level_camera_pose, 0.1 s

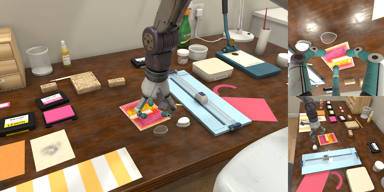R 25 413 537, -5 99 8, -94 -8 34, 48, tips 0 -31 111, 27 15 111, -27 16 111. Camera 1227, 0 55 83, 100 0 0
R506603384495599508406492534048t500500500i500500500m500500500

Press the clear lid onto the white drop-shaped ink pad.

R509605382497600505400497501048
